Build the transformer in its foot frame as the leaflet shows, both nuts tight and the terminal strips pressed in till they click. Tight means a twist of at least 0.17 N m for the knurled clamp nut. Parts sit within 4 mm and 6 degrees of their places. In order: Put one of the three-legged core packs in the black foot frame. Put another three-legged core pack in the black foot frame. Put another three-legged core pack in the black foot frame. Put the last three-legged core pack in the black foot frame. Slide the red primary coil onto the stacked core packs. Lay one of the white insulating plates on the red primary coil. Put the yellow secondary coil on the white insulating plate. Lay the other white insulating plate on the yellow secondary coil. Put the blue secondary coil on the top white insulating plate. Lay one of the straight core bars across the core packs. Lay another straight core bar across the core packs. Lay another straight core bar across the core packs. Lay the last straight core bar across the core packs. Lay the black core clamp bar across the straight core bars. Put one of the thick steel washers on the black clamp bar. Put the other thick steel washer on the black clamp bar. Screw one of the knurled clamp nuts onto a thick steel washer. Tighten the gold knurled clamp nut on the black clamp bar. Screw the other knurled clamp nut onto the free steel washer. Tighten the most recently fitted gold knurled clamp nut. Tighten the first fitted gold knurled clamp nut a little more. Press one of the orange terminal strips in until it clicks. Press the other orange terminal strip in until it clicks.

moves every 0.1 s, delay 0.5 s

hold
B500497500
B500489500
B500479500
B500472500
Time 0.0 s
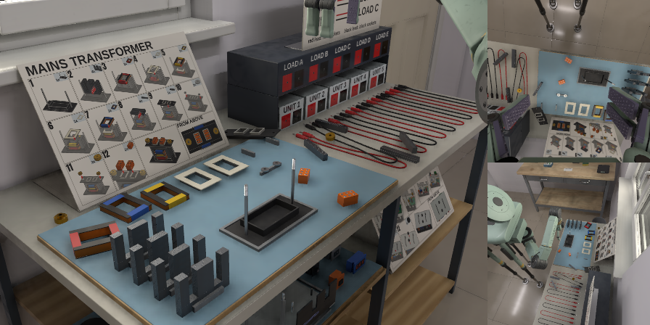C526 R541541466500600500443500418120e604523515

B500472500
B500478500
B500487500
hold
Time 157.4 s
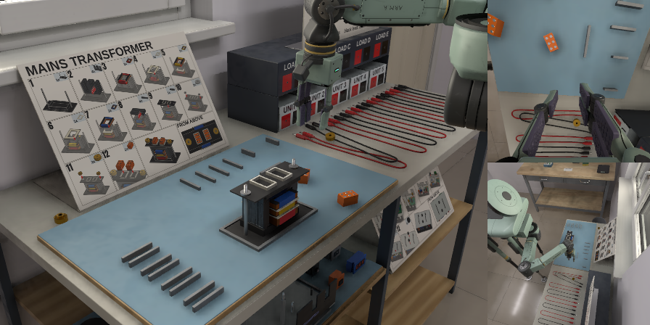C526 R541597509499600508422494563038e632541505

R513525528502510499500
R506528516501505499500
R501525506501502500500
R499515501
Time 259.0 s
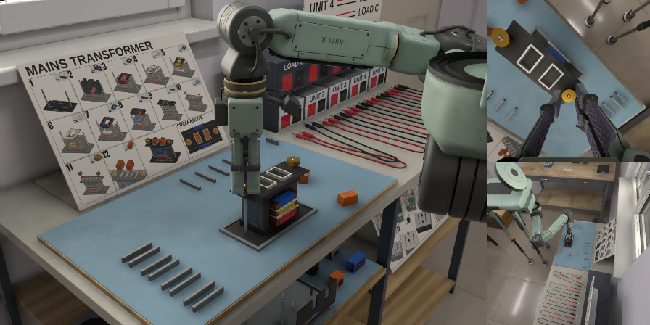C526 R502594432500600500500500400023e588551451

R499500500500544500500
R500500500500554500500
R500500500500557500500
R500500500500557500500
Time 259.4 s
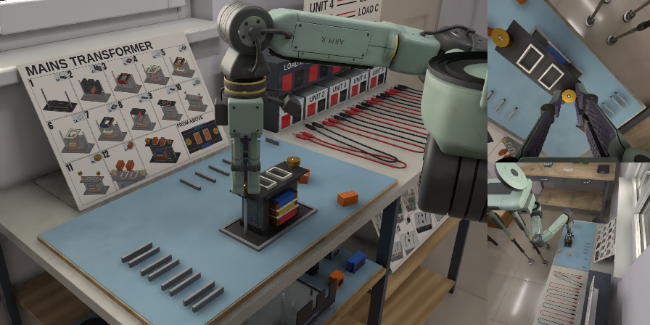C526 R502594432500600500501500400022e588551451

R500500500501556500500
R500500500501557500500e502478495
R500500500500556500500
R500500501500556500500
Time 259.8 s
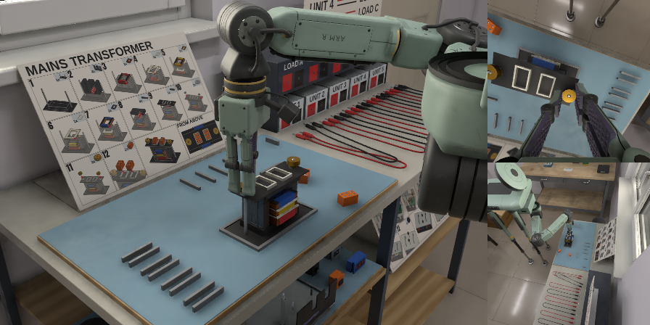C526 R502594432500600500449500414022e589547451

R500500501500556500500
R500500501500557500500
R500500501500555500500
R500500501501542499500
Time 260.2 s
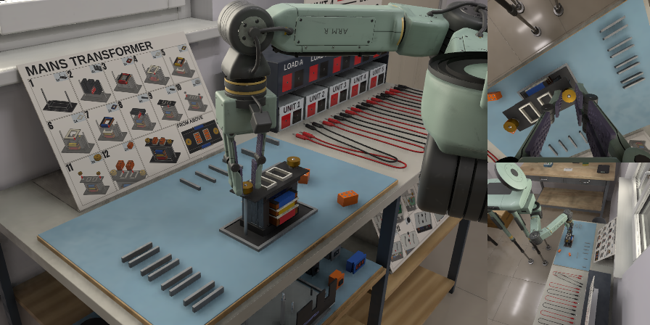C526 R502594432500600500402500480022e590540449

R500500500500492500500
hold
hold
hold
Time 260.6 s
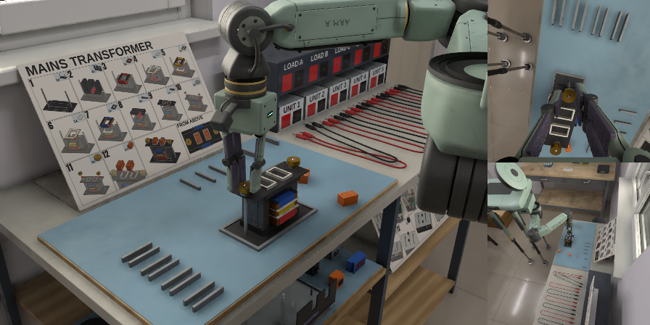C526 R502594431500600499419500559023e591532447

hold
R500500501500518500500
R500500500500537500500
R500500500500542499500
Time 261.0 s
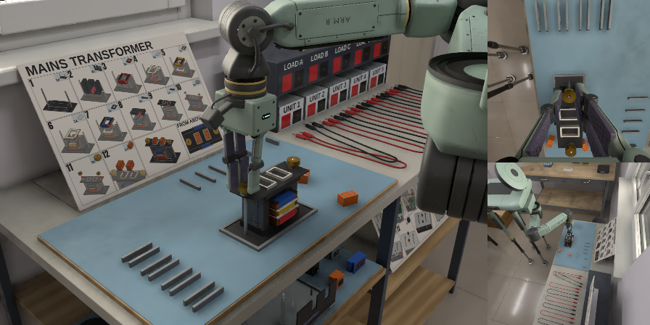C526 R502594431500600499429500570023e591531446

R501500500500535499500e500502501
R501500500500522500500
hold
hold
